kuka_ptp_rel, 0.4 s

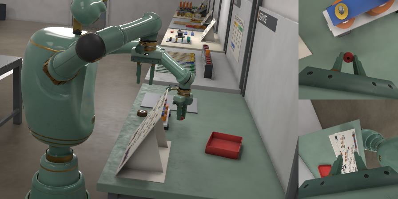R joints 138 52 -103 113 -101 122 -70, 384 -237 378, 0 0 -100, -100 4 0, 36. L joints 100 38 -116 79 120 -79 26, 551 265 77, 1 0 -100, 58 81 0, 29. Torso joints 350. Base. Camera 490 -1731 769, -5 95 -30, 99 8 9

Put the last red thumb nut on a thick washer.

R: PTP_REL {A1 -0.18, A2 -0.04, A3 -0.01, A4 0.04, A5 -0.02, A6 -0.16, A7 0.14}
L: PTP_REL {A1 12.94, A2 6.54, A3 -8.03, A4 15.15, A5 2.90, A6 -0.07, A7 54.48}
L: GRIP(18.8)
SET_torso({t1 1.0})
